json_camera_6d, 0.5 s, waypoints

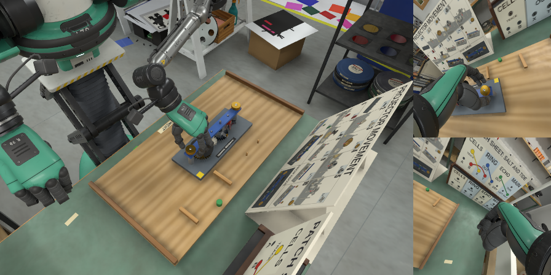R -248 89 511, -1 61 79, 71 56 -42, 0, tips 21 44 80, 17 48 124, 6 44 75, -10 40 66, -22 38 59. L -41 27 769, -2 62 78, -93 -31 22, 35, tips 15 -22 124, 23 -72 126, 6 -71 125, -10 -40 66, -22 -39 59. Base. Camera 724, 1 -61 -79
{"right": {"position": [-0.248, 0.089, 0.511], "rotation": [0.701, -0.561, 0.441, 0.713, 0.558, -0.424], "gripper": 0.000, "thumb": [0.021, 0.044, 0.080], "index": [0.017, 0.048, 0.124], "middle": [0.006, 0.044, 0.075], "ring": [-0.010, 0.040, 0.066], "little": [-0.022, 0.038, 0.059]}, "left": {"position": [-0.041, 0.027, 0.769], "rotation": [-0.378, 0.720, -0.582, -0.926, -0.306, 0.222], "gripper": 0.035, "thumb": [0.015, -0.022, 0.124], "index": [0.023, -0.072, 0.126], "middle": [0.006, -0.071, 0.125], "ring": [-0.010, -0.040, 0.066], "little": [-0.022, -0.039, 0.059]}, "base": [0.000, 0.000, 0.000]}

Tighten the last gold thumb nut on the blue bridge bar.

{"right": {"position": [-0.248, 0.089, 0.511], "rotation": [0.701, -0.561, 0.440, 0.713, 0.558, -0.424], "gripper": 0.000, "thumb": [0.021, 0.044, 0.080], "index": [0.017, 0.047, 0.125], "middle": [0.006, 0.044, 0.075], "ring": [-0.010, 0.040, 0.066], "little": [-0.022, 0.038, 0.060]}, "left": {"position": [-0.042, 0.028, 0.769], "rotation": [0.648, 0.606, -0.461, -0.762, 0.505, -0.406], "gripper": 0.035, "thumb": [0.015, -0.022, 0.124], "index": [0.023, -0.072, 0.126], "middle": [0.006, -0.071, 0.125], "ring": [-0.010, -0.040, 0.065], "little": [-0.022, -0.039, 0.059]}, "base": [0.000, 0.000, 0.000]}
